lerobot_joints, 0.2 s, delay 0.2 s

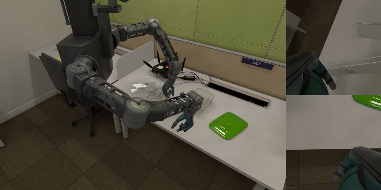R joints 78 30 -97 77 86 -85 24, 502 -167 145, -67 -31 -67, 62 27 -74, 22, tips 15 21 125, 15 72 126, 6 44 74, -10 40 66. L joints 94 46 -125 103 -68 48 68, 453 176 114, 38 -5 -92, 80 52 30, 11, tips 15 -29 124, 15 -65 125, 7 -44 74, -10 -40 66. Torso joints 393. Base. Camera 468 -905 955, -16 77 -61, 98 17 -4
{"right_j1.pos": 77.8, "right_j2.pos": 30.0, "right_j3.pos": -97.1, "right_j4.pos": 77.1, "right_j5.pos": 86.5, "right_j6.pos": -84.6, "right_j7.pos": 23.7, "right_grip.pos": 23, "right_thumb_x.pos": 15.1, "right_thumb_y.pos": 21.1, "right_thumb_z.pos": 124.6, "right_index_x.pos": 15.2, "right_index_y.pos": 72.2, "right_index_z.pos": 125.6, "right_middle_x.pos": 6.1, "right_middle_y.pos": 43.5, "right_middle_z.pos": 74.3, "right_ring_x.pos": -9.9, "right_ring_y.pos": 39.9, "right_ring_z.pos": 66.0, "left_j1.pos": 94.4, "left_j2.pos": 45.6, "left_j3.pos": -125.3, "left_j4.pos": 103.1, "left_j5.pos": -67.8, "left_j6.pos": 48.4, "left_j7.pos": 67.8, "left_grip.pos": 11, "left_thumb_x.pos": 14.8, "left_thumb_y.pos": -28.6, "left_thumb_z.pos": 123.9, "left_index_x.pos": 15.3, "left_index_y.pos": -65.4, "left_index_z.pos": 125.0, "left_middle_x.pos": 6.5, "left_middle_y.pos": -43.7, "left_middle_z.pos": 74.2, "left_ring_x.pos": -9.7, "left_ring_y.pos": -39.9, "left_ring_z.pos": 66.0, "t1.pos": 392.8, "forward.pos": 0.0, "left.pos": 0.0, "turn_left.pos": 0.0}

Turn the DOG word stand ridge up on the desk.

{"right_j1.pos": 77.7, "right_j2.pos": 30.1, "right_j3.pos": -96.8, "right_j4.pos": 77.2, "right_j5.pos": 86.4, "right_j6.pos": -84.9, "right_j7.pos": 23.7, "right_grip.pos": 22, "right_thumb_x.pos": 15.2, "right_thumb_y.pos": 21.2, "right_thumb_z.pos": 124.6, "right_index_x.pos": 15.1, "right_index_y.pos": 72.0, "right_index_z.pos": 125.0, "right_middle_x.pos": 6.1, "right_middle_y.pos": 43.6, "right_middle_z.pos": 74.6, "right_ring_x.pos": -10.0, "right_ring_y.pos": 40.6, "right_ring_z.pos": 65.6, "left_j1.pos": 91.5, "left_j2.pos": 37.2, "left_j3.pos": -126.7, "left_j4.pos": 109.1, "left_j5.pos": -87.1, "left_j6.pos": 58.5, "left_j7.pos": 68.5, "left_grip.pos": 15, "left_thumb_x.pos": 14.6, "left_thumb_y.pos": -26.4, "left_thumb_z.pos": 124.4, "left_index_x.pos": 15.0, "left_index_y.pos": -67.7, "left_index_z.pos": 125.4, "left_middle_x.pos": 6.5, "left_middle_y.pos": -43.7, "left_middle_z.pos": 73.6, "left_ring_x.pos": -9.5, "left_ring_y.pos": -40.0, "left_ring_z.pos": 66.4, "t1.pos": 390.6, "forward.pos": 0.1, "left.pos": 0.2, "turn_left.pos": 0.0}
